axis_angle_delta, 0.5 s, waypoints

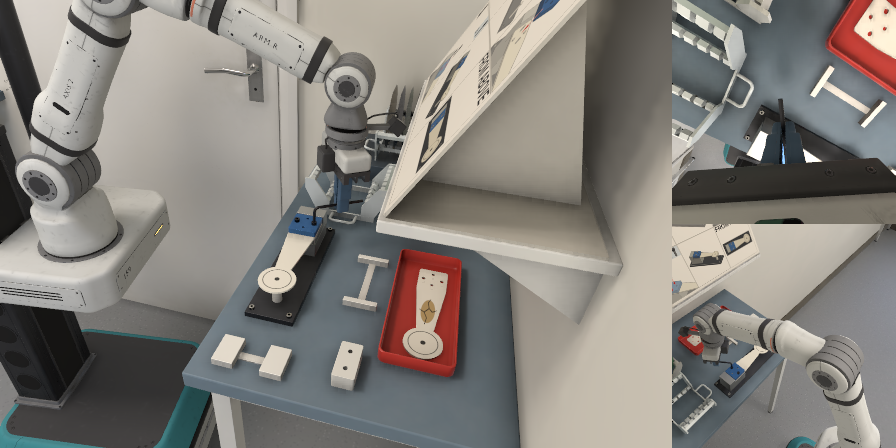R 609 -26 98, -1 1 -100, 46 -89 -2, 4. Camera 663 -742 553, -7 82 -57, 99 12 4

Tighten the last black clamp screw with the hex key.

position: 0.5 -3.0 -0.1; rotation: 0.00 0.00 -1.00 34.1; gripper: 0.0
